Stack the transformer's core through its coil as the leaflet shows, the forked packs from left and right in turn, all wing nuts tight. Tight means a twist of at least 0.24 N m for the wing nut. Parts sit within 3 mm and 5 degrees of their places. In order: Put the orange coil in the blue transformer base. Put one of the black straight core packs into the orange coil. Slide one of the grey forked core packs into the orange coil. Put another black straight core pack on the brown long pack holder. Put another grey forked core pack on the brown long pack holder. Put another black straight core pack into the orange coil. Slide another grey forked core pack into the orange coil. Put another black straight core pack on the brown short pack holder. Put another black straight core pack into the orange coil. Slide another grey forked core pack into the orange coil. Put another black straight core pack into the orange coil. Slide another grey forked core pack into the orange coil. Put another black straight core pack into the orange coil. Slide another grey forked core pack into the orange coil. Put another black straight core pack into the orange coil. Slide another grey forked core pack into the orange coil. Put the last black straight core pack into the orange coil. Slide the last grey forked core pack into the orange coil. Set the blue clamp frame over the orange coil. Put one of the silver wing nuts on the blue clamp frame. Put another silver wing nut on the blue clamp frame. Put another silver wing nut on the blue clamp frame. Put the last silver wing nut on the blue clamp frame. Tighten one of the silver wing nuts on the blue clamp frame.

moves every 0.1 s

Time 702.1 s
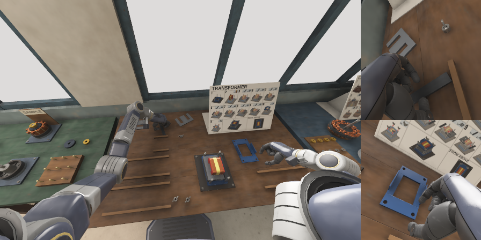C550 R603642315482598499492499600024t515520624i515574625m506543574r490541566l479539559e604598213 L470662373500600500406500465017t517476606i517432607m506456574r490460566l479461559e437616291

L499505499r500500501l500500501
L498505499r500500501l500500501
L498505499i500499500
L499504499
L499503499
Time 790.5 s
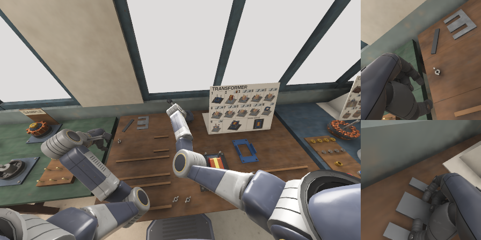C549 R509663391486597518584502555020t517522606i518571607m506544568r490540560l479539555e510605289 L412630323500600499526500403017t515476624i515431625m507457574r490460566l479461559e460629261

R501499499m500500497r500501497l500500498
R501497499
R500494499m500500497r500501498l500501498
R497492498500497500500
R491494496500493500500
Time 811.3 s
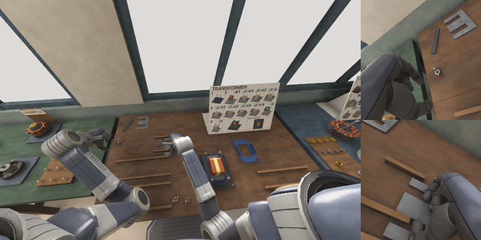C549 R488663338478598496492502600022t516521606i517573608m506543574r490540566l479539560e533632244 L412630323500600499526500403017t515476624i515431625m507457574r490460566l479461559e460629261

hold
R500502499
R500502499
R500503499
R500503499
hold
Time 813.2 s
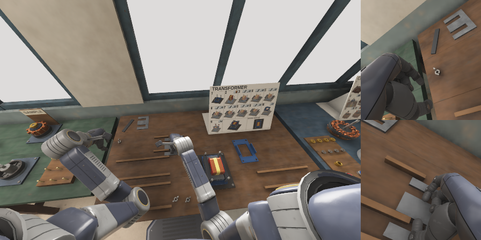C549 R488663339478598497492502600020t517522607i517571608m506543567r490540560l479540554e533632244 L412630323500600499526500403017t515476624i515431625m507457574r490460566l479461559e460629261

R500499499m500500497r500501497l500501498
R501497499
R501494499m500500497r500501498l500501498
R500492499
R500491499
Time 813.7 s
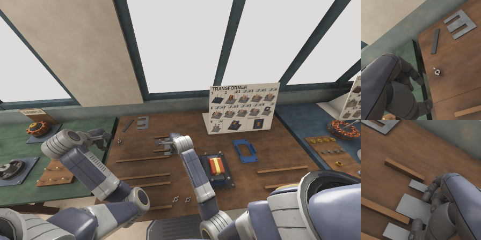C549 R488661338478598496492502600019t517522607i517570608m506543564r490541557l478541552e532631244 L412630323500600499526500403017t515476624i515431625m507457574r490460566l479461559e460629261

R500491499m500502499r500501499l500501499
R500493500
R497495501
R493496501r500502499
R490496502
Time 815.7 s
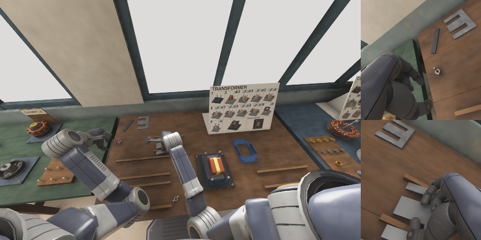C549 R476658340479598495489503599015t520523609i518562605m506545563r490543556l478542551e522628248 L412630323500600499526500403017t515476624i515431625m507457574r490460566l479461559e460629262

hold
R504501505
R504501504t498509495i500501500
R504502503t497506496i499503501m500499502r500499502l500499501
R504502503t497501497i499508502m500498507r500497506l501498505
Rt497495499i498510502m500500508r500497509l501497506
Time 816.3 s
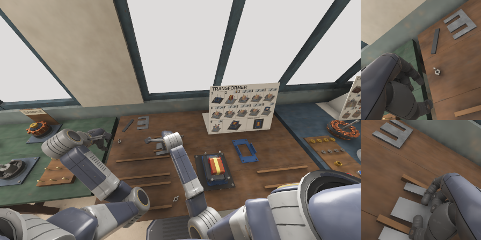C549 R477659340479598496490502599012t518528606i518565606m506544565r490542558l478541552e523628247 L412630323500600499526499403017t515476624i515431625m507457574r490460566l479461559e460629262

R501502498i499508502m500499509l501498507
R501501497t499496500r500500504
Rr500500502l500500502
Rm500500501l500500501
hold
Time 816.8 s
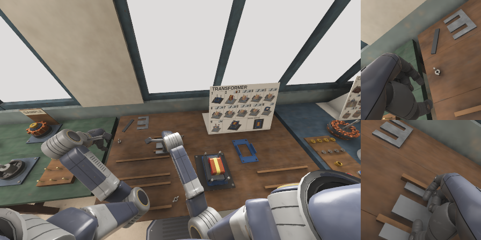C549 R477659340479598496490502599022t516521606i517573608m506543574r490540566l479539559e523628247 L412630323500600499526500403017t515476624i515431625m507457574r490460566l479461559e460629261

hold
hold
R500500499498500500500
R499500499496500500500
R499500499495500500500
R499500500494500500500
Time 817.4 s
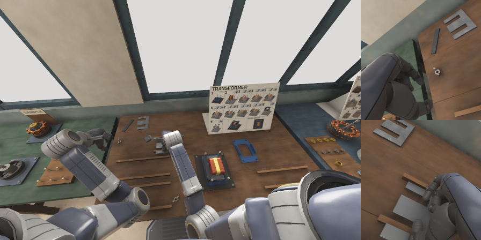C549 R476659340479597491490507599022t516521606i517573608m506543574r490540566l479539559e520627248 L412630323500600499526500403017t515476624i515431625m507457574r490460566l479461559e460629261

R498500499493500499500
R498499499493500499500
R499499499495500500500
R500500500497500500500
hold
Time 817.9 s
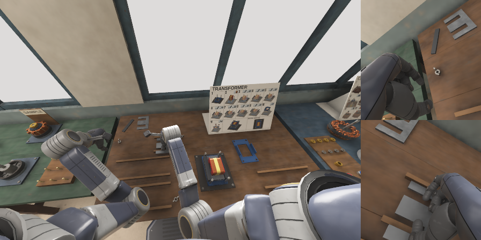C549 R475658339480596480490518598022t516521606i517573608m506543574r490540566l479539559e515624252 L412630323500600499526500403017t515476624i515431625m507457574r490460566l479461559e460629261

hold
hold
R501501498
R501502498
R502504498500501501500
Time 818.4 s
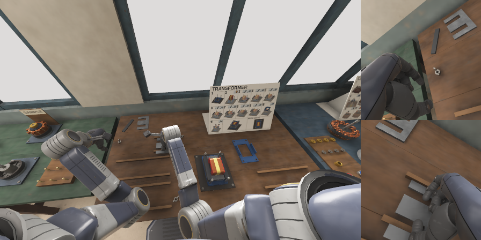C549 R475659339480596480490518598022t516521606i517573608m506543574r490540566l479539559e515624252 L412630323500600499526500403017t515476624i515431625m507457574r490460566l479461559e460629261

R502505498
R501504498
R501504498
R501504498
hold
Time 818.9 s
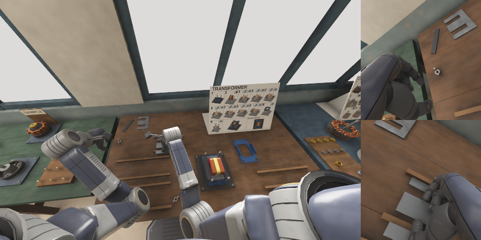C549 R476661338479596480491518598022t516521606i517573608m506543574r490540566l479539559e516625251 L412630323500600499526500403017t515476624i515431625m507457574r490460566l479461559e460629261

hold
hold
R501501499
R500502499
R500502499
R500503499
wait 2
Rt501499500
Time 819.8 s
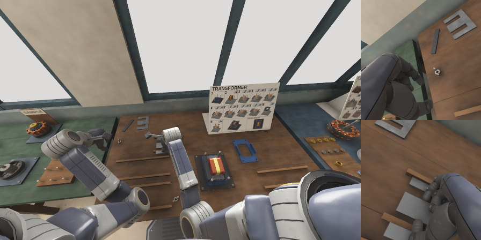C549 R476661338479596480491518598022t516521606i517573607m506543574r490540566l479539559e516625251 L412630323500600499526500403017t515476624i515431625m507457574r490460566l479461559e460629261

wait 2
R501502498t501505500i500495500
hold
Ri499500500
Rt499500500i500498499
Rt500503499i501495498m500500498r500500498l500501499
Rt500506498i501491497m500500497r500500497l501500497
Rt500508498i501491497m500500497
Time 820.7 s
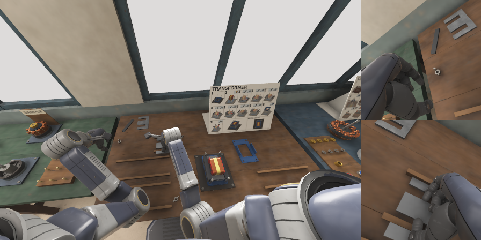C549 R476661338479596480491518598020t517523606i517571607m506543573r490540564l479539558e516625251 L412630323500600499526500403017t515476624i515431625m507457574r490460566l479461559e460629261

Ri501491497m500500497r500500497l501500497
Rm500500497r500500497l500500497
Rm500500497
Rm500500497r500500497l500500498
R501500499501500500500
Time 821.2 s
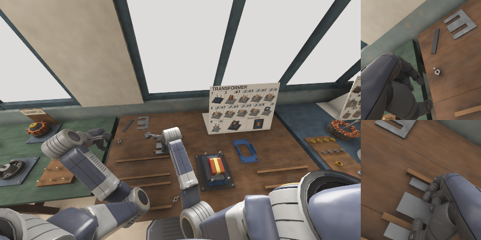C549 R476661338479596480491518598019t517523606i517571607m506543568r491540560l479539554e516625251 L412630323500600499526500403017t515476624i515431625m507457574r490460566l479461559e460629261

R501500498502500500500m500500497r500501497l500501498
R501499498504500500500
R501497499506500501500m500500497
R501495499507500501500m500501498r499501499l500501499
R501494499507500501500
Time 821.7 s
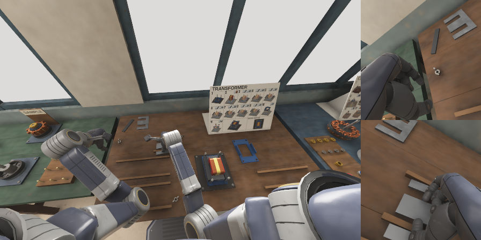C549 R476660338479597488491510599020t517523607i517571608m506544564r490541557l479540552e520627248 L412630323500600499526499403017t515476624i515431625m507457574r490460566l479461559e460629261

R500494499506500501500
R500495499505500501500t501509497m500501499r500501499l500501499
hold
R501499499501500500500
R501499499501500500500
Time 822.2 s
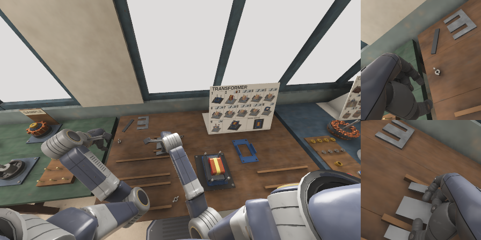C549 R476658338478597495490503600020t517523607i517571608m506545563r490542556l478542551e523628246 L412630323500600499526500403017t515476624i515431625m507457574r490460566l479461559e460629261

hold
hold
R501499500
R501498500
R501496499
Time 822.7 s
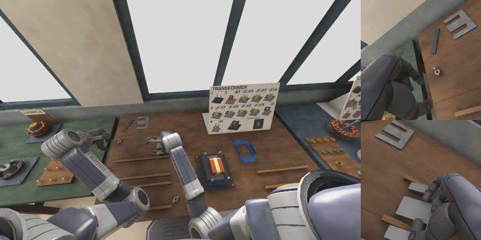C549 R476657338478597496490502600020t517523607i517571608m506545563r490542556l478542551e523628246 L412630323500600499526500403017t515476624i515431625m507457574r490460566l479461559e460629261

R501494500
R500494500
R500494501
R500495502
R499497504
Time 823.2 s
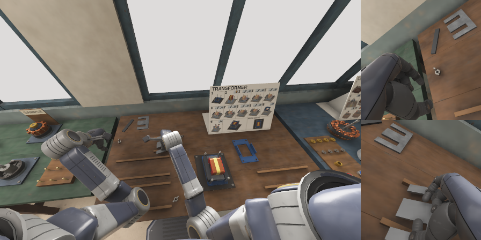C549 R475654339478597495490502600020t516523607i517569607m506545563r490542556l478542551e522627247 L412630323500600499526500403017t515476624i515431625m507457574r490460566l479461559e460629261

R499499506
R499501507t501507498i501494499r500501500
R499502505
R502500497t500498502i500499503m500498512r500498510l501497509
R503500495t500499502i500499503
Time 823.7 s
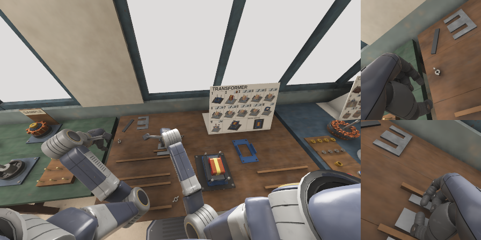C549 R475654341478597496490502600005t518532605i518560606m506543569r490541561l479539555e520626248 L412630323500600499526499403017t515476624i515431625m507457574r490460566l479461559e460629261

Rt500501502i500498502
Rt500503501i500496501
Rt500504500i500495500
Rt500504500i501495500
Ri501495500
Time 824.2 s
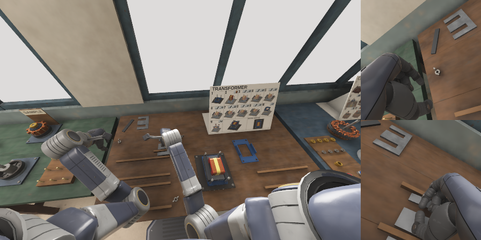C549 R475654341478597496490502600000t518536606i519555608m506543574r490540566l479539560e520627248 L412630323500600499526499403017t515476624i515431625m507457574r490460566l479461559e460629261

Rt500502500i501495500
R500501499t500502500i500497500
R496502498499500497500t500503500
R492503498498499493500t500504500
R488504498497499490500t500505500
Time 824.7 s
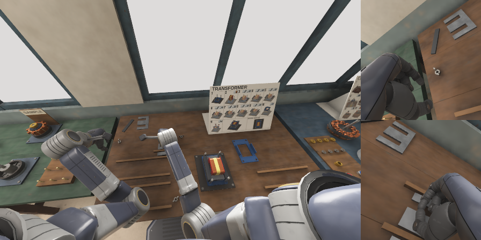C549 R473655341485599493490505599000t518539607i519552608m506543575r490540566l479539560e517625249 L412630323500600499526500403017t515476624i515431625m507457574r490460566l479461559e460629261

R486505497496499489500t500501499i500498499
R485505497496499488500t500504497i501495497m500500498r500500499l500501499
R487506498497500489500t501507495i502492495m500500497r500500497l500500497
R491509498499500494500t501509495i502491494m500500497l501500497
R495512498m500500497r500500497l501500497
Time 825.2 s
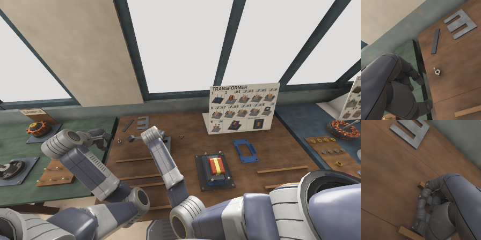C549 R467659339501599488491512599000t517541606i521550607m506543572r490540563l479539557e509620253 L412630323500600499526500403017t515476624i515431625m507457574r490460566l479461559e460629261

R498513498m500500497r500500497l501500497
R500512499m500500497r500500497
R500509499t502507496m500500497r500500497l500500498
R501506499m500500497r500501497l500500498
Rm500500497
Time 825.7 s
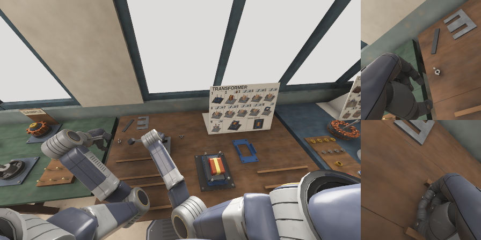C549 R466664339501599488491512599000t516541605i519550608m506543567r490541559l479539553e510621253 L412630323500600499526500403017t515476624i515431625m507457574r490460566l479461559e460629261

Rm500500497r500501498l500501498
Rm500500497r500501498
Rm500501498
R501501500r499501499l500501499
R502502500m500501499r499501499
R503502499m500501499
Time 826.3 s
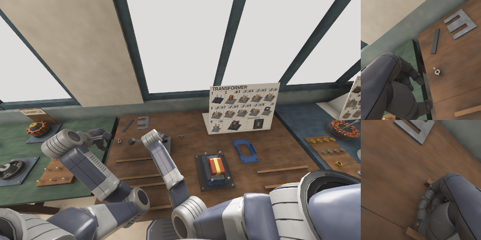C549 R466664339501599488490512599000t516541605i519550607m507544563r490542557l479541551e510621253 L412630323500600499526500403017t515476624i515431625m507457574r490460566l479461559e460629261

R505502499r500501499l500501500
R506502499
R507502499l500501500
R508502500
R508502500
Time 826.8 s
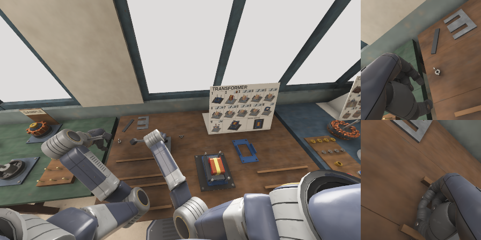C549 R468664340501599488490512599000t517541605i519550607m507545562r490543556l478542551e512622253 L412630323500600499526499403017t515476624i515431625m507457574r490460566l479461559e460629261

R508502500
R507502499
R508502499
R508502500
R507502500
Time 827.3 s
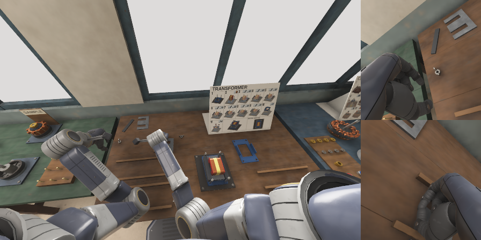C549 R471664340501599488490512599000t517541605i519550607m507545562r490543556l478542551e513623253 L412630323500600499526499403017t515476624i515431625m507457574r490460566l479461559e460629261

R508502500
R508502500
R508502499e499500498
R508502499
R508502499
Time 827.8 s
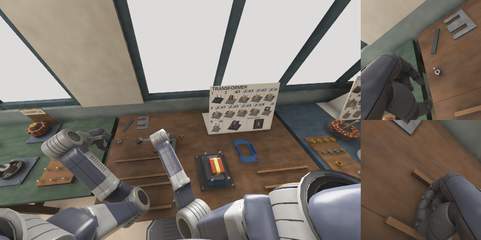C549 R474664340501599488490512599000t517541605i519550607m507545562r490543556l478542551e514623252 L412630323500600499526499403017t515476624i515431625m507457574r490460566l479461559e460629261

R508502499
R507502499
R506502498
R506502498
R504502499
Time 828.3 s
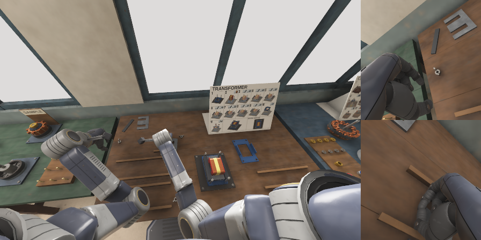C549 R477664340501599488491512599000t517541605i519550607m507545562r490543556l478542551e515624251 L412630323500600499526500403017t515476624i515431625m507457574r490460566l479461559e460629261

R503502499
hold
hold
R502498499
R502494499i502493495
R501489499t501501500i500500498m500500502r500499502l500499501
